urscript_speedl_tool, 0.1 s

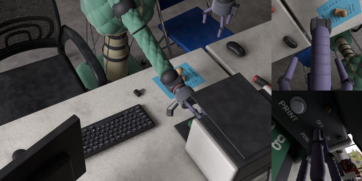R 314 1131 834, 50 0 -87, 4 -100 3, 16. L 383 976 1194, 0 100 0, -87 0 -50, 102. Camera 1265, 3 76 65, 100 -4 0

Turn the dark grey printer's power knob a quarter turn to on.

speedl(in_tool([0.003, 0.003, 0.000, 0.03, -0.01, 1.55]), a=5) # right
rq_move(255) # right
speedl(in_tool([0.000, 0.000, 0.000, 0.00, 0.00, 0.00]), a=5) # left
rq_move(0) # left
